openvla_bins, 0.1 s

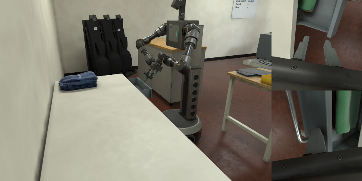R 93 -95 2144, -55 83 -2, -68 -46 -57, 0. L 157 -147 1868, -46 84 29, 85 32 42, 34. Base. Camera 1446, -2 -93 -36

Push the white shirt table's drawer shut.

120 130 125 127 128 132 1 128 128 128 128 128 128 80 128 128 128
